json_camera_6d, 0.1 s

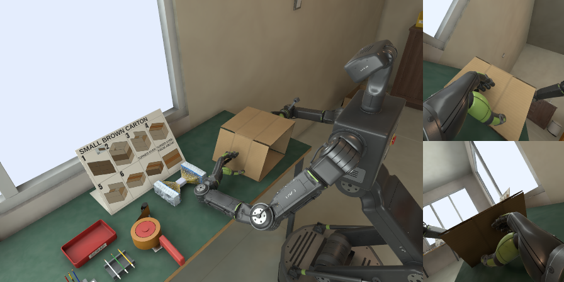R 336 -77 1549, -10 71 -70, -93 -32 -19, 72, tips 15 3 124, 21 90 126, 4 91 125, -13 91 122, -27 90 109. L 121 97 1333, 93 -12 35, 28 84 -47, 73, tips 15 -3 125, 21 -90 126, 4 -91 125, -13 -92 122, -28 -92 108. Base. Camera 942, -6 -81 -58
{"right": {"position": [0.336, -0.077, 1.549], "rotation": [0.355, -0.635, -0.687, -0.930, -0.316, -0.189], "gripper": 0.072, "thumb": [0.015, 0.003, 0.124], "index": [0.021, 0.090, 0.126], "middle": [0.004, 0.091, 0.125], "ring": [-0.013, 0.091, 0.122], "little": [-0.027, 0.090, 0.109]}, "left": {"position": [0.121, 0.097, 1.333], "rotation": [0.235, -0.533, -0.813, 0.281, 0.838, -0.468], "gripper": 0.073, "thumb": [0.015, -0.003, 0.125], "index": [0.021, -0.090, 0.126], "middle": [0.004, -0.091, 0.125], "ring": [-0.013, -0.092, 0.122], "little": [-0.028, -0.092, 0.108]}, "base": [0.000, 0.000, 0.000]}

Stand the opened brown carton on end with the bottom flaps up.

{"right": {"position": [0.327, -0.069, 1.539], "rotation": [0.354, -0.635, -0.687, -0.930, -0.315, -0.188], "gripper": 0.073, "thumb": [0.015, 0.003, 0.124], "index": [0.021, 0.090, 0.126], "middle": [0.004, 0.091, 0.125], "ring": [-0.012, 0.091, 0.122], "little": [-0.027, 0.093, 0.108]}, "left": {"position": [0.131, 0.089, 1.343], "rotation": [0.235, -0.534, -0.812, 0.284, 0.837, -0.468], "gripper": 0.073, "thumb": [0.015, -0.003, 0.125], "index": [0.021, -0.091, 0.125], "middle": [0.004, -0.091, 0.125], "ring": [-0.013, -0.092, 0.122], "little": [-0.028, -0.093, 0.108]}, "base": [0.000, 0.000, 0.000]}
